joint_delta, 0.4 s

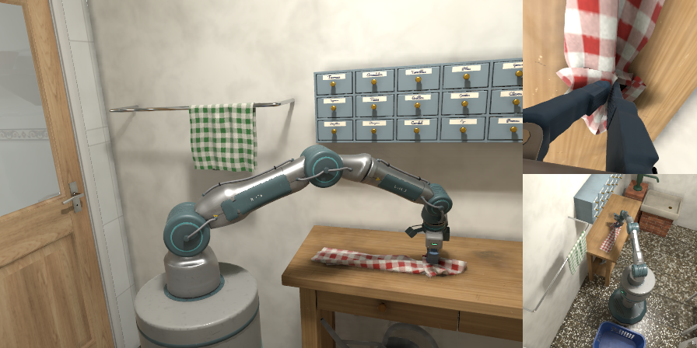R joints 106 64 54 19 54 19, -114 -766 879, 22 -23 -95, 67 -67 31, 2. Torso joints 186. Camera -977 181 1509, 90 -37 -25, -40 -92 -7

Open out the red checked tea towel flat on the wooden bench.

R505496511523492481498
